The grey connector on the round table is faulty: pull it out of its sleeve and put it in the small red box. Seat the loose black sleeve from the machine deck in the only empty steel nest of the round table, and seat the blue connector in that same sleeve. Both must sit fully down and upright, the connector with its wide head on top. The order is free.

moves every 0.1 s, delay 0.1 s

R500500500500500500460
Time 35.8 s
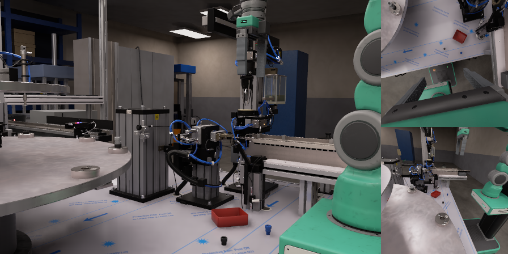C505 R543486482500600500559500580110e593443408

R492503501500500500460
R480508502500500500460
R466514505501499501500
R456519506502499502460
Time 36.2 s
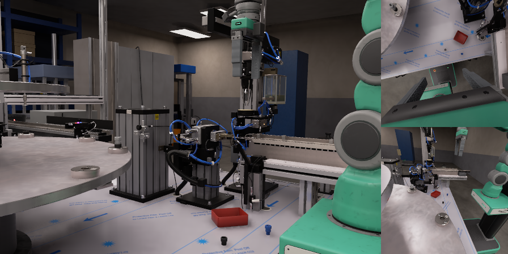C505 R538488483500600500559500580100e591443410

R450520507502499503460
R447521507503498504460
R447522507503498504462
R447522506504498504500
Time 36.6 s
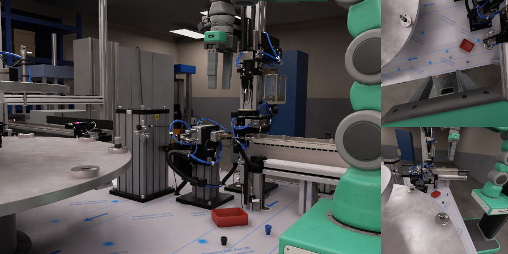C505 R518496486497600503557499582064e584443417

R445521507504498505500
R445521507504498505500
R446521507503498505500
R447521507503498505500
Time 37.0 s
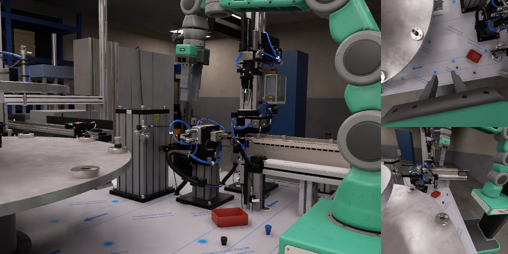C505 R496505488492599507555498583040e574446424

R446522507503498506500
R446522507503498506500
R446521507503497506500
R446521508503497505500
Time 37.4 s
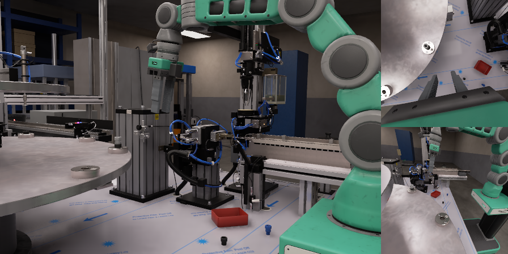C505 R474514491486598510553499585040e562452430

R448521507502498505500
R450520507501499504500
R457517506501499503500
R467513505
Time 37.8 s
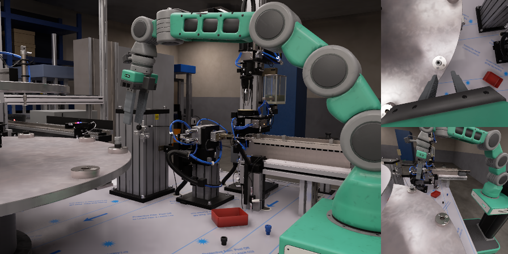C505 R453522494481597512551500586040e547462437

R480508503501500502500
hold
hold
hold
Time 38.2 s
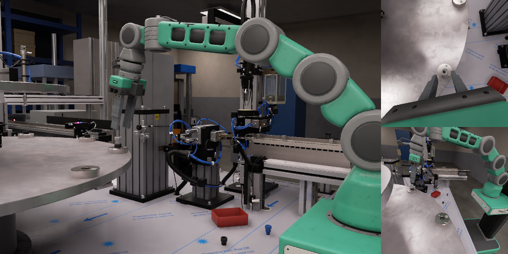C505 R446526495480597512551500586040e540470439

hold
R498508502
R496515503
R495520503
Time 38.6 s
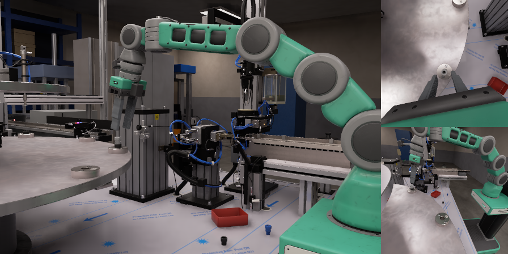C505 R446527495479597512551500586040e540470439

R495517503
R496514502
R497511502
hold
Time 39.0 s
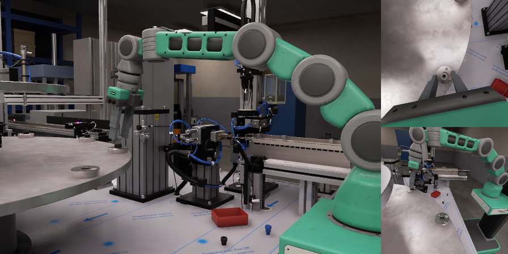C505 R444534496479597512551500586040e539472440

R500501500
hold
hold
R500500500500500500460
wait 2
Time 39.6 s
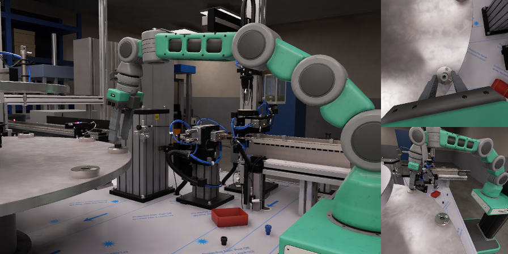C505 R444535496479597512551500586040e538472440

hold
hold
hold
hold
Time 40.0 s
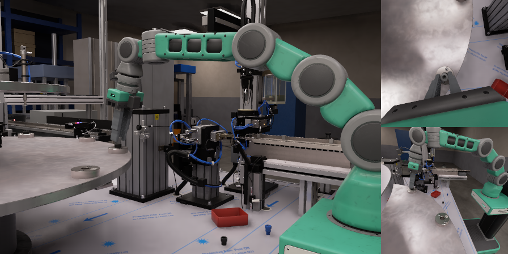C505 R444535496479597512551500586022e538472440

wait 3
R500496500
R500493500
R500490500
R501489500
R500486500
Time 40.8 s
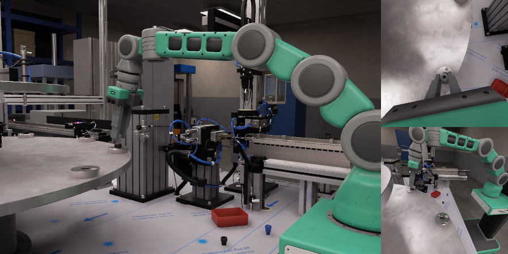C505 R444533496479597513551500586022e538473440

R500485500
R500491500
hold
hold
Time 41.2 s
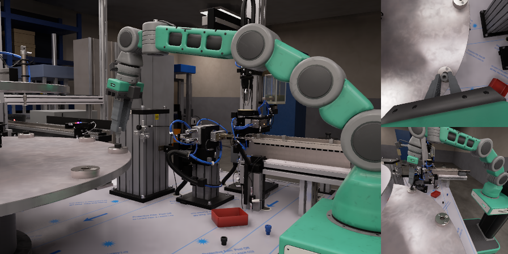C505 R444528496479597513551500586022e538473441

R500499500
hold
hold
R511497507
R524494514500501500500
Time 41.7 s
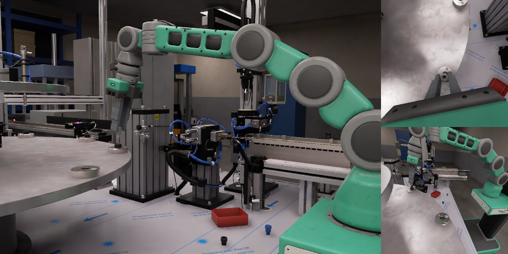C505 R444528496479597512551500586022e538473441

R537495520501502500500
R543501524501504499500
R546509526500506499500
R546515526500508499500
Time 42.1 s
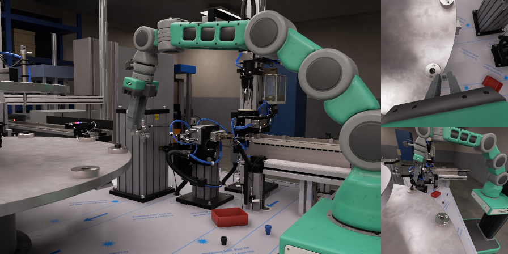C505 R457526504479597514553499585022e547465441

R546522525500509499500
R544525524500510500500
R542528524500510500500
R541530523500510500500
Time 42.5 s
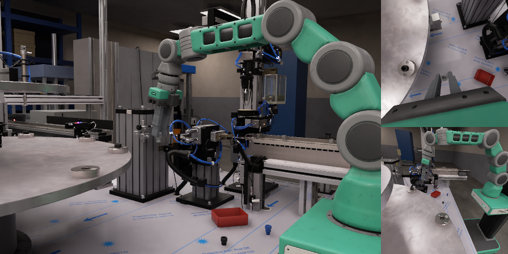C505 R476535514482597516563499578022e557459441

R540532522500510500500
R539532522500510500500
R539533522500510500500
R539534522500510500500
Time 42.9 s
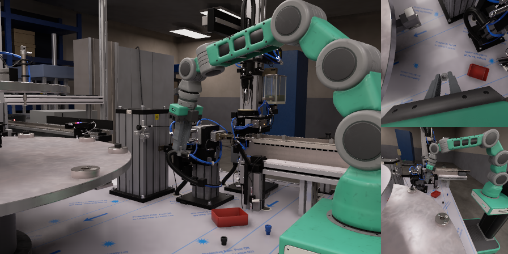C505 R492547523484597518574500568022e563458443

R539534522500510500500
R539534522500510500500
R539534522500510500500
R539534521500509500500
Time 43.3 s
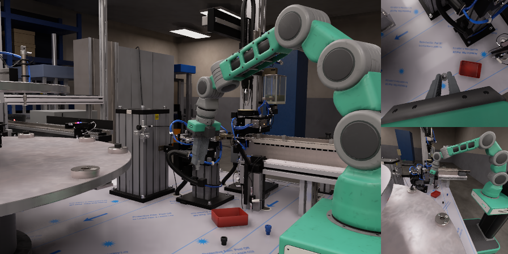C505 R510563534486597520583501555019e567461449

R539533522501509500500
R538534522501510500500
R536536521501509500500
R535539519500508500500
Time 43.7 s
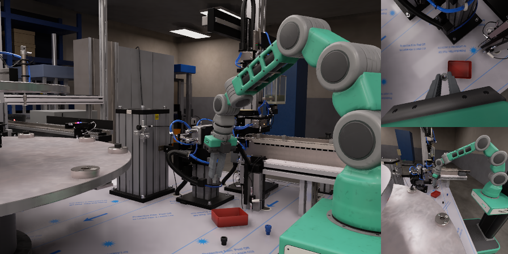C505 R524575541488597521589501545019e569465454

R530541516500506500500
R522542512501504499500
R512537507501502499500
R505527503
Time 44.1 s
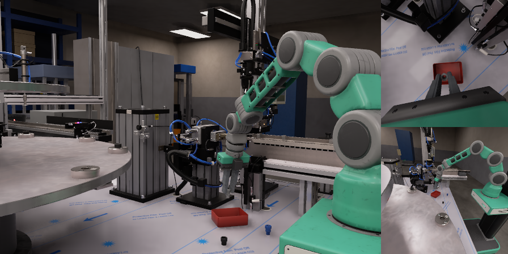C505 R537592548491597522593501537019e571472463

R501514501
hold
hold
hold
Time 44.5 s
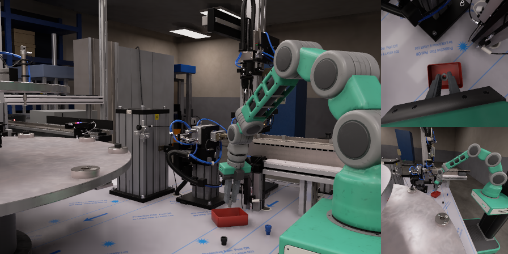C505 R538600549491597522593500536019e570476465

R499512499
R500523499
R500529499500501500500
R500525501
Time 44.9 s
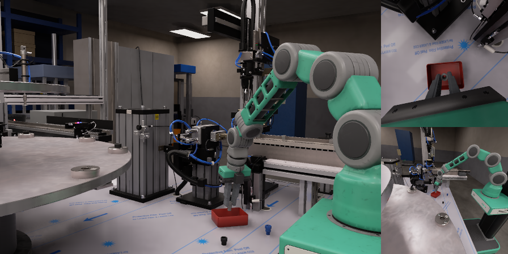C505 R538604549491597522593500536019e569479467

R500519500
R500513500
R500506500
hold
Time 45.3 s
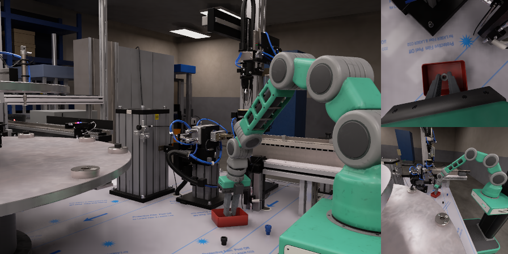C505 R538613549491597522594500535019e568484469

hold
R500501500500500500521
hold
hold
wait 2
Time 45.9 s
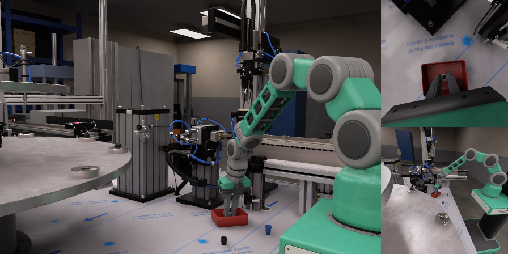C505 R538613549491597522594500535020e568484469

hold
hold
R500499500
hold
hold
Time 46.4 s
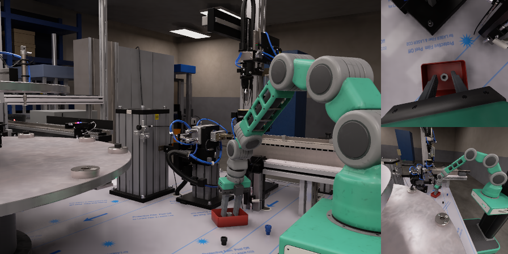C505 R538613549491597522594500535040e568484470

hold
R500487499
R499473495499500500500
R496467481496500499500
R493473465493499498500
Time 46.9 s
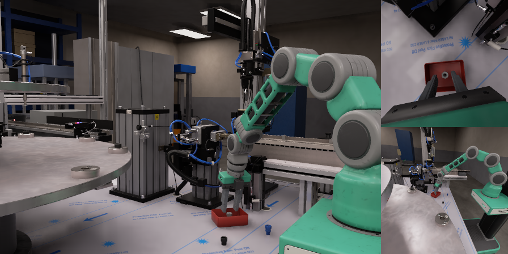C505 R538606547491597522594500535040e569480467

R490485452491499497500
R489498445491500497500
R489507442491500497500
R489510442491500497500
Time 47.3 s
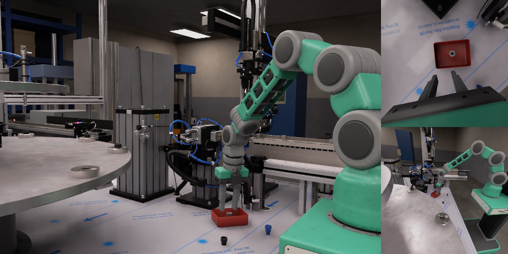C505 R533601528495599511593501536040e568472459

R489509445492500497500
R490509448493500497500
R492507458495500498500
R494505470
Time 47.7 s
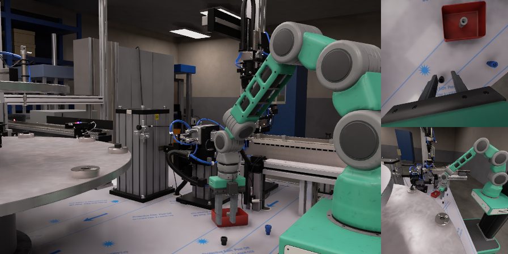C505 R529605506499600502593500536040e564468453

R497502484
R499501495
hold
hold
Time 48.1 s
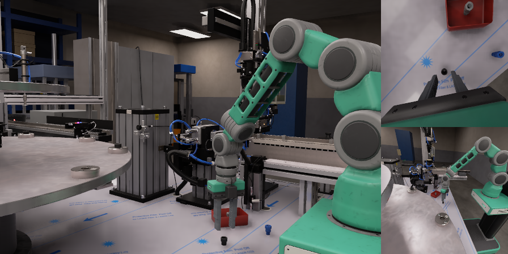C505 R528606500499600500593501536040e563467450

hold
R499508500500500499500
R499516501
R499520501
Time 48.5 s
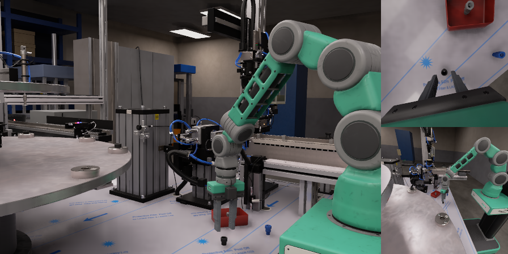C505 R528608500500600500593500536040e563468451

R500517501
R500514500
R499511500
R500507500
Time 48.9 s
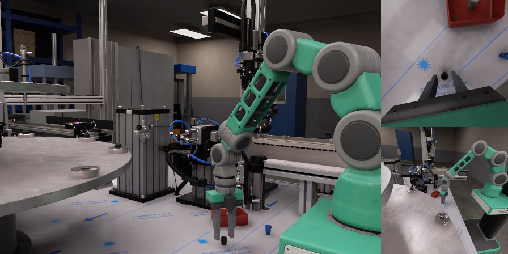C505 R528615501500600500593500536040e560472454

hold
hold
hold
R500500500500500500460
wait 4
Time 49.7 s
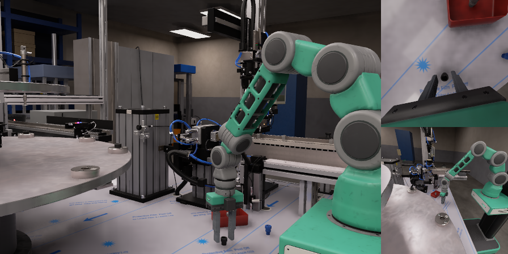C505 R528616501500600500593500536040e560473455

hold
hold
hold
hold
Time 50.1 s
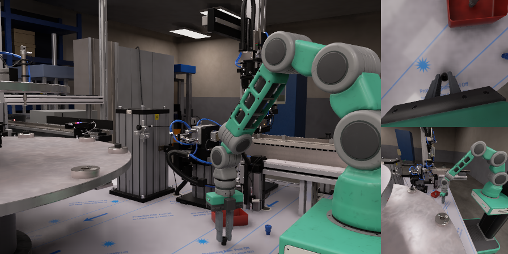C505 R528616501500600500593500536021e560473455

hold
R500485499
R499470498500499500500
R495456494500498500500
R490451488499496500500
R483450480499494500500
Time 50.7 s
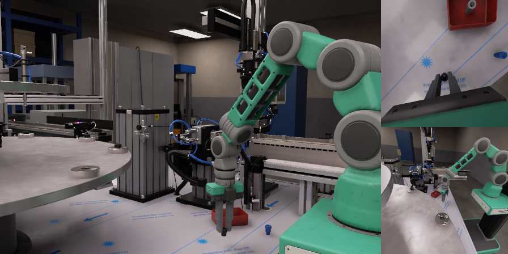C505 R527605500500600501593500537021e563467449

R478454473499492500500
R473458468499491499500
R472461465499490499500
R471462465499489500500
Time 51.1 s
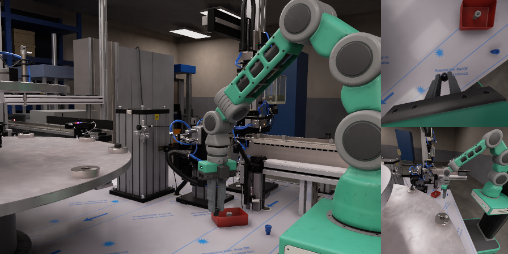C505 R519586490500600501589500546021e566457437

R471463464499489500500
R471463465499489500500
R470462464499489500500
R470462464499489500500
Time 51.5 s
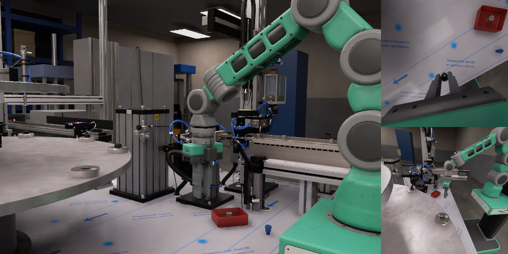C505 R506569474500600501579500561021e570451425

R470462465499490500500
R470462465499490500500
R471463465499489499500
R470464465499489499500
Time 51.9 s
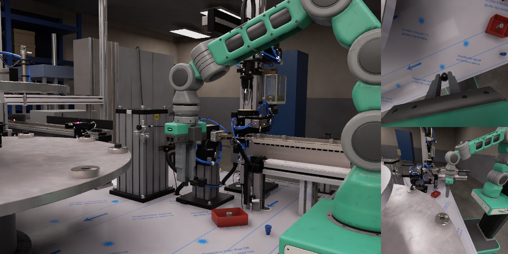C505 R495555461499600501571500570021e570449421

R468465465499489500500
R466467465499489500500
R464469465499490500500
R461473465500490500500
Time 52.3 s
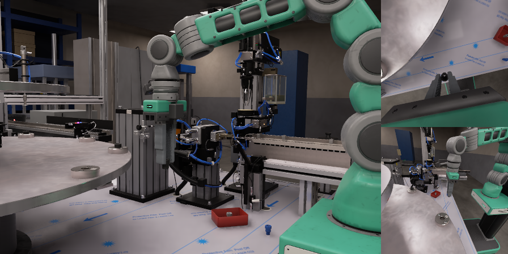C505 R483541447500600500559500580021e567449418

R459477466500490501500
R455483467499490501500
R452488469499492501500
R451497473500494500500
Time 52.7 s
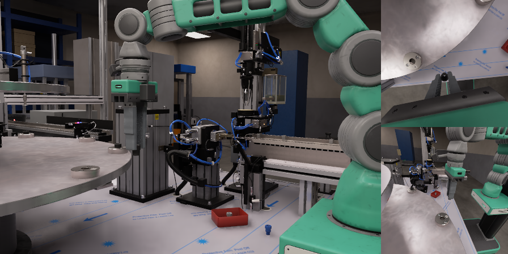C505 R466531433500600500548500588021e556453416

R452502476500496501500
R461506482
R472505489500499501500
R485503495
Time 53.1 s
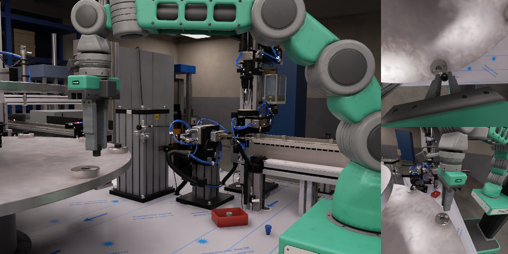C505 R447531423501600500542500591021e540463414

hold
hold
hold
hold
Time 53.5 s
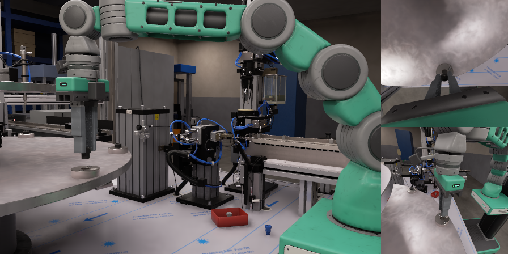C505 R443531421500600500542500591021e536466413

R500501500
R500503500
R500505501
R500506501
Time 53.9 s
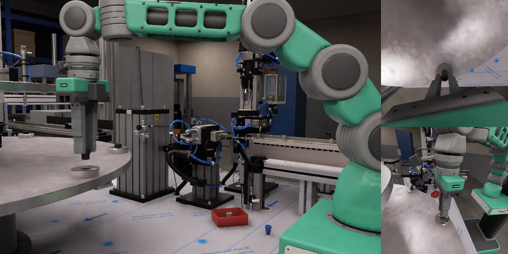C505 R443532421500600500542500591021e536466413

R500505501
R500506500
R500506500
R500506500
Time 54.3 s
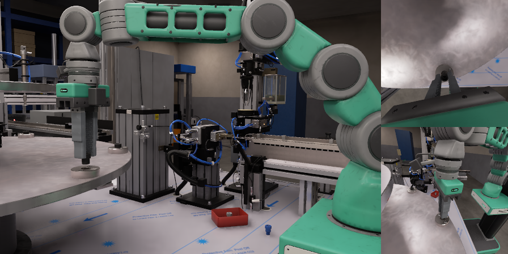C505 R443535421500600500542500591021e536466414

R500505500
R500506500
R500506500
R500506500
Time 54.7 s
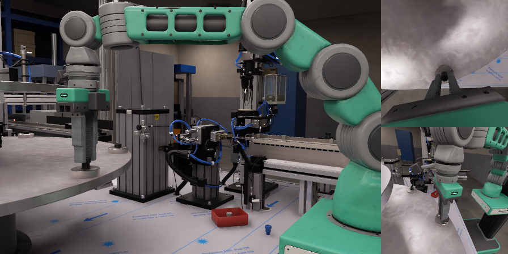C505 R443537421500600500542500591021e536467414

R500506500
R500506500
R500506500
R500506500
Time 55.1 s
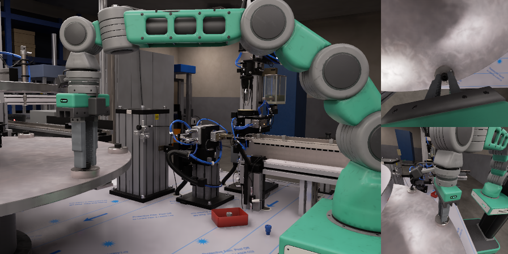C505 R443540421500600500542500591021e536467414

R500506500
R500509500
R500500500
hold
hold
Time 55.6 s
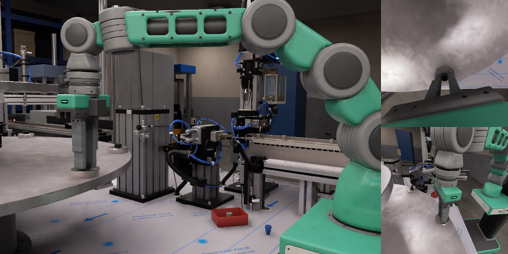C505 R443540421500600500542500591021e536467414

hold
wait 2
R500500501500500500519
hold
hold
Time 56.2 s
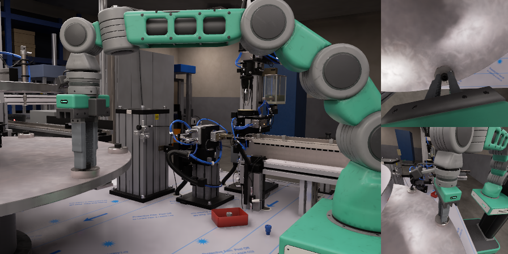C505 R443540422500600500542500591021e536467414

hold
hold
hold
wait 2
R504488503
